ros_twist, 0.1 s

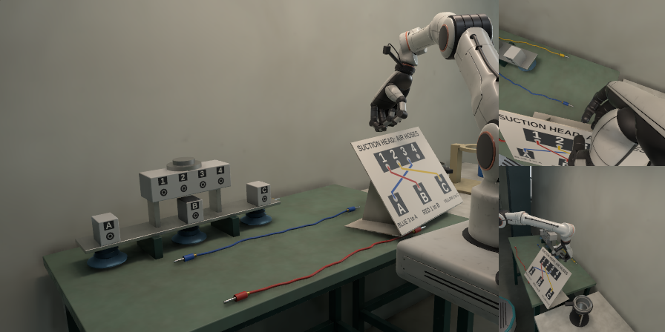R 629 -269 285, -50 30 -81, 86 7 -50, 15, tips 24 41 155, 25 92 157, 9 62 105, -14 57 94, -30 56 84. Base. Camera -403 825 490, 86 -47 -21, -48 -87 -4

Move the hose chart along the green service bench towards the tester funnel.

twist: {linear: {x: 0.021, y: 0.002, z: 0.029}, angular: {x: 0.00, y: 0.00, z: 0.00}}
gripper: {position: 0.015}
thumb: {thumb_x: 0.000, thumb_y: 0.000, thumb_z: 0.000}
index: {index_x: 0.000, index_y: 0.000, index_z: 0.000}
middle: {middle_x: 0.000, middle_y: 0.000, middle_z: 0.000}
ring: {ring_x: 0.000, ring_y: 0.000, ring_z: 0.000}
little: {little_x: 0.000, little_y: 0.000, little_z: 0.000}
cmd_vel: {linear: {x: 0.000, y: 0.000}, angular: {z: 0.00}}
